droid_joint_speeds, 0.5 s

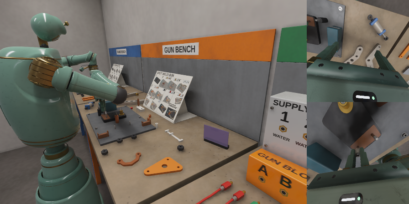R joints 69 2 -82 108 112 -131 -1, 310 59 925, -1 0 -100, -50 -86 0, 14. L joints 98 76 -84 138 134 -116 101, 324 299 1044, 0 0 -100, 0 100 0, 110. Torso joints 341. Base. Camera 117 -1027 1287, 44 85 -30, 88 -48 -6

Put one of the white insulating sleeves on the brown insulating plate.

[-0.09, 0.00, 0.01, -0.01, -0.07, -0.04, -0.02, 1.00, 0.01, 0.00, 0.00, 0.00, 0.01, 0.00, 0.00, 0.00, -0.001, 0.000, 0.000, 0.000]
